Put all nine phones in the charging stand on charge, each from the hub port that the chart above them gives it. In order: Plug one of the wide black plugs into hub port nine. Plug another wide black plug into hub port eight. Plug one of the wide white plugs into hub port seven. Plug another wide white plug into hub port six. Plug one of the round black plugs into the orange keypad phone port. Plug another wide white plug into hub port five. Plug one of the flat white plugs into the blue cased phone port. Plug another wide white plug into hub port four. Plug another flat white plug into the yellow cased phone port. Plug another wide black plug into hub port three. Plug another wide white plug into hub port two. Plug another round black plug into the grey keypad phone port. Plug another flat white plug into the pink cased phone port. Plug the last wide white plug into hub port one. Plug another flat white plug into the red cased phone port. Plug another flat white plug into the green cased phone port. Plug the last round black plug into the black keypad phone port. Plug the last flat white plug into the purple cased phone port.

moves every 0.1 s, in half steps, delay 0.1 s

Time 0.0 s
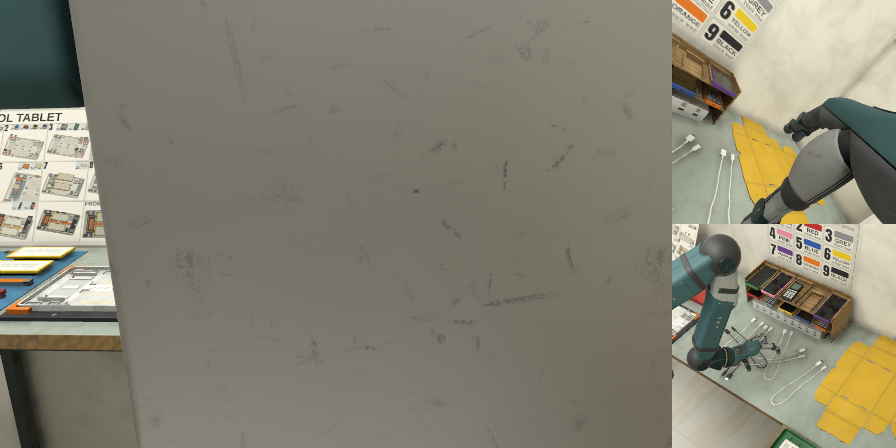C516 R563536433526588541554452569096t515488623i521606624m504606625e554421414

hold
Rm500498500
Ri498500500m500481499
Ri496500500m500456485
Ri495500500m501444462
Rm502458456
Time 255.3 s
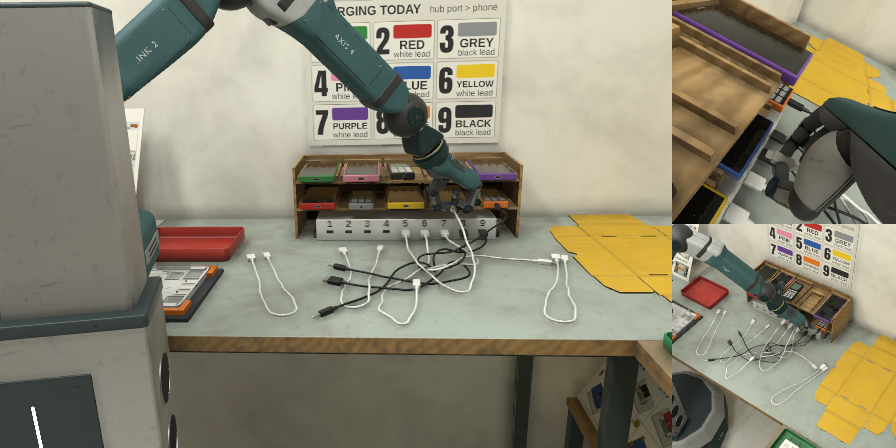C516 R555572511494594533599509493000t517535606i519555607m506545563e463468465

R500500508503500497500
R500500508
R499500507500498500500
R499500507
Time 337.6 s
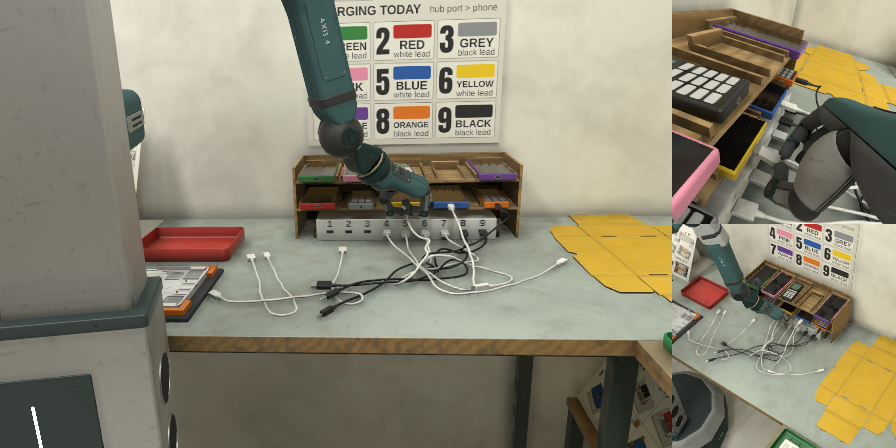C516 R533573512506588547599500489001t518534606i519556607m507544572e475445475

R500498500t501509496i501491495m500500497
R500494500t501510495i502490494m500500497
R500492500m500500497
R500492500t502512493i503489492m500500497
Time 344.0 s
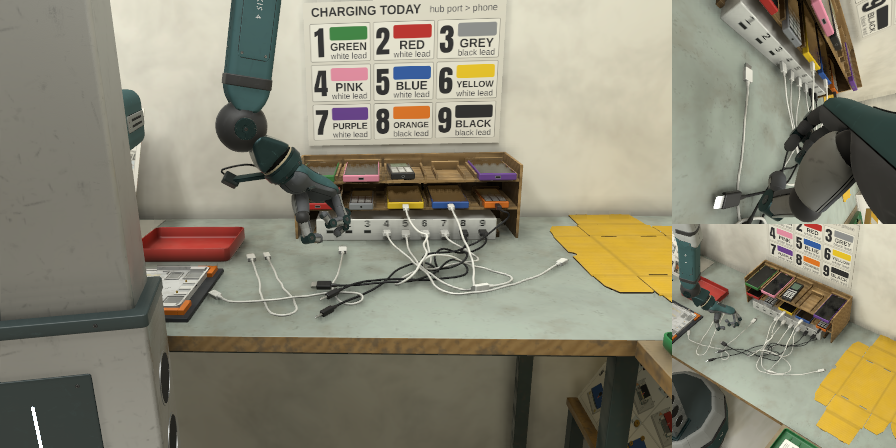C516 R495571469528592473570500572017t517525606i517569607m506544574e472433463

R481518477490490488500
R482516478490490488500
R484514479491492489500
R485514483493494490500
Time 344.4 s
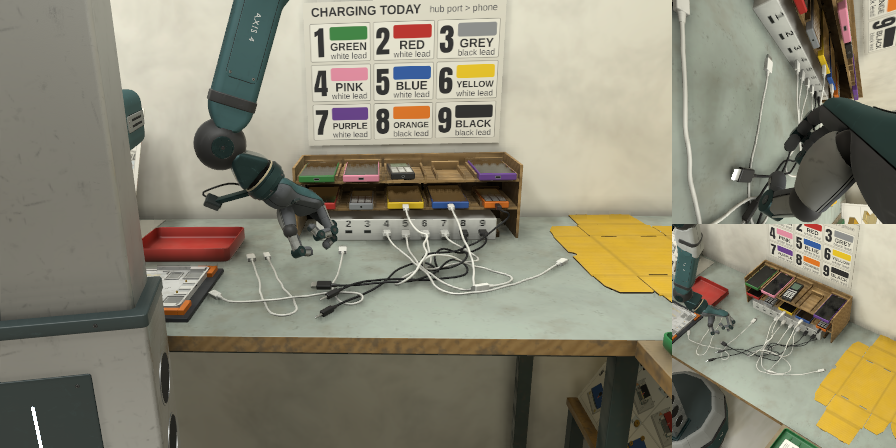C516 R492574464539586468563500577017t517525606i517569607m506544574e478442463

R487512485494496492500
R488510486494496495500
R491508489496498496500
R494506492498498496500
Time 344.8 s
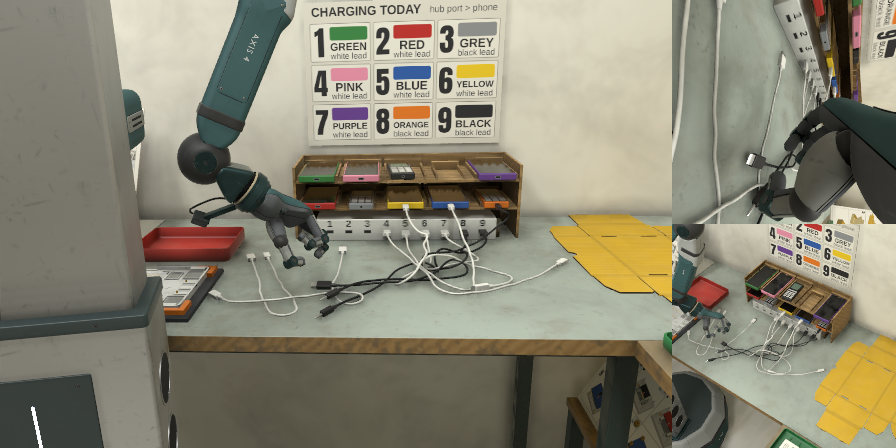C516 R489577461546582466560500580017t517525606i517569607m506544574e481449462

hold
hold
R500498500500500500500
hold
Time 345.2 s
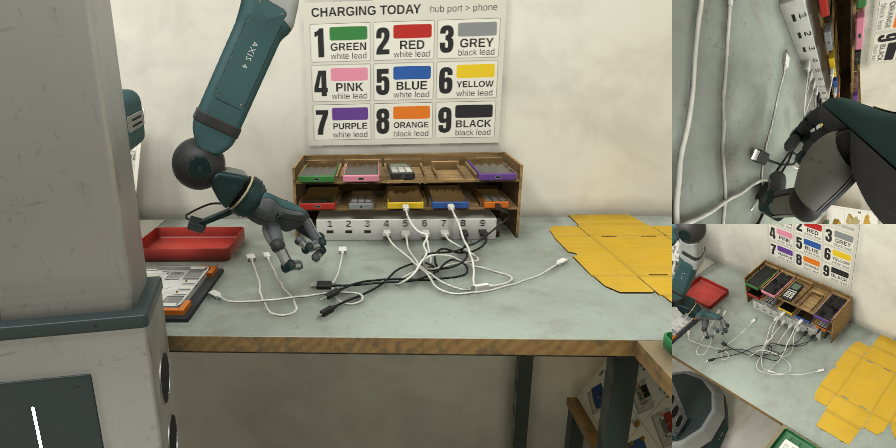C516 R488577460547581465560500580017t517525606i517569607m506544574e482451462

R508506500499498499500
R523518502496498496500
R530530503496496496500
R530536503496496496500
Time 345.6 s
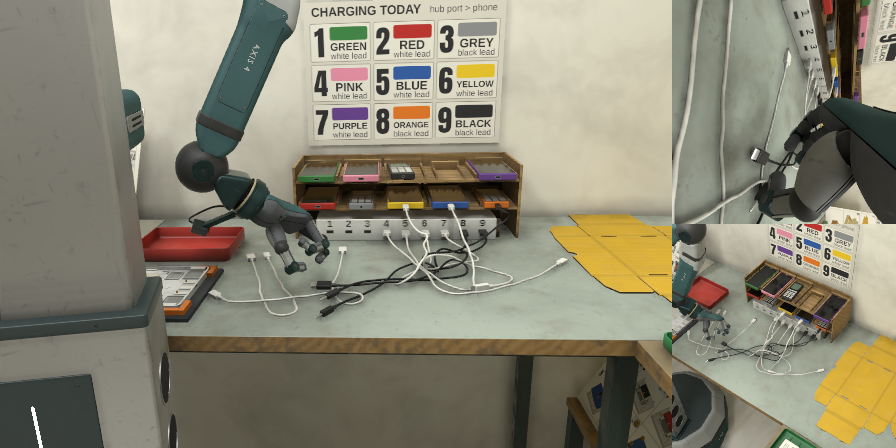C516 R490579460549580464559500581017t517525606i517569607m506544574e483453462

R521536501497498497500
R511530500
R504520498
R500510500
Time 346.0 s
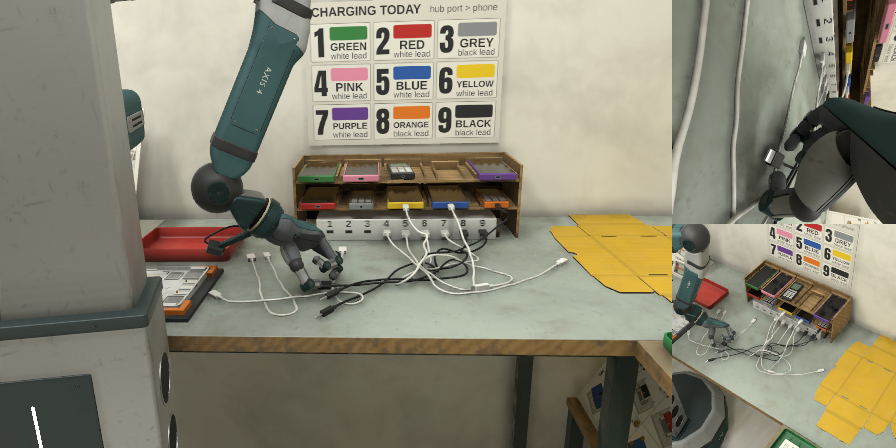C516 R495586460551578463558501582017t517525606i517569607m506544574e485460462

R500504500500500500500
Ri500500501
R499502499500500500500
Ri499501502
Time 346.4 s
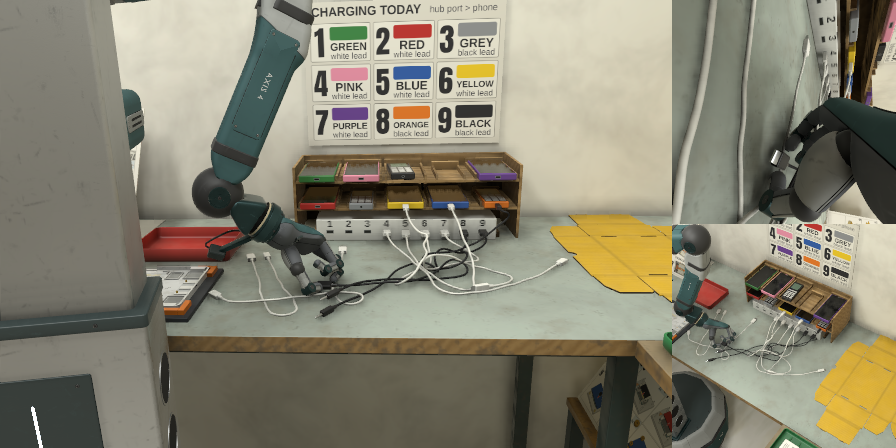C516 R496587460551578463558500581017t517525606i517569607m506544574e485461462

hold
hold
R500504500t501504501i501496501
R501504501i501495500
R501504501t501504500
